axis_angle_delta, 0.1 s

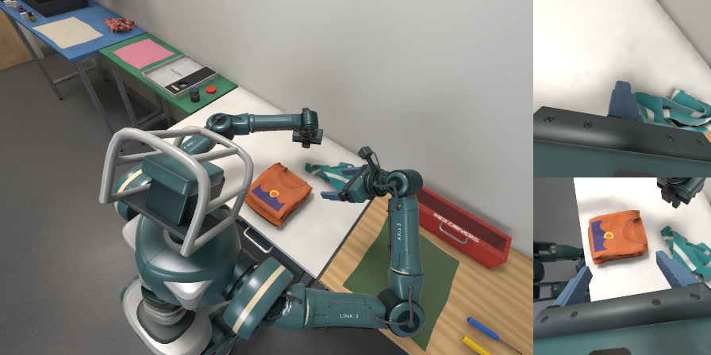R 426 -181 1071, 9 67 -74, 100 -4 8, 100. L 654 39 901, 39 9 -92, 47 -88 12, 0. Base. Camera -98 -273 1690, 51 33 -80, 64 -77 9

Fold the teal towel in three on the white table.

right position: 0.0 0.0 0.0
left position: 0.0 -0.7 -0.1; rotation: 0.58 0.40 -0.71 1.1; gripper: 4.0
base: 0.0 0.0 0.0
